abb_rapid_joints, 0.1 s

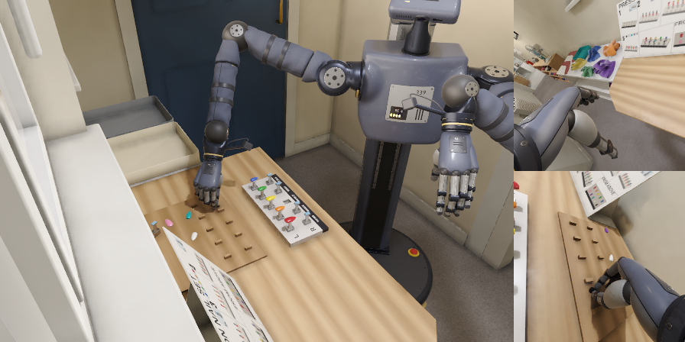R joints 26 113 -70 110 91 -4 8, 364 -552 24, 6 0 -100, 100 -4 6, 0, tips 14 37 125, 16 56 125, 6 44 74, -10 40 66, -21 39 60. L joints 82 15 -55 105 49 -115 66, 527 24 276, 0 0 -100, -100 0 0, 96, tips 15 12 123, 21 -106 124, 4 -106 125, -13 -107 122, -28 -104 102. Torso joints 630. Base. Camera 1306 -228 873, -79 -16 -59, -18 98 -2
T_ROB_R: MoveAbsJ [25.5,112.6,-69.9,110.3,91.1,-4.0,8.3], vmax, fine, tool0;
T_ROB_R: g_MoveTo 0.0;
T_ROB_R: Set_thumb [14.5,37.3,124.7];
T_ROB_R: Set_index [16.0,56.5,125.5];
T_ROB_R: Set_middle [6.4,44.0,74.2];
T_ROB_R: Set_ring [-9.9,40.5,66.1];
T_ROB_R: Set_little [-21.3,39.0,59.9];
T_ROB_L: MoveAbsJ [82.2,15.0,-54.7,104.7,49.2,-115.2,66.2], vmax, fine, tool0;
T_ROB_L: g_MoveTo 96.0;
T_ROB_L: Set_thumb [15.1,12.0,123.1];
T_ROB_L: Set_index [21.1,-105.7,124.2];
T_ROB_L: Set_middle [4.0,-106.2,125.3];
T_ROB_L: Set_ring [-12.5,-106.9,121.6];
T_ROB_L: Set_little [-28.1,-104.4,102.2];
Set_torso [629.7];
Set_base [0.0,0.0,0.0];

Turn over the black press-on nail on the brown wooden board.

T_ROB_R: MoveAbsJ [25.1,112.7,-69.6,110.3,88.4,-3.8,11.0], vmax, fine, tool0;
T_ROB_R: Set_thumb [14.6,37.7,124.6];
T_ROB_R: Set_index [15.7,56.3,125.4];
T_ROB_R: Set_middle [6.4,44.0,74.3];
T_ROB_R: Set_ring [-9.9,40.7,66.0];
T_ROB_R: Set_little [-21.0,38.9,60.0];
T_ROB_L: MoveAbsJ [82.2,15.1,-54.7,104.7,49.2,-115.2,66.2], vmax, fine, tool0;
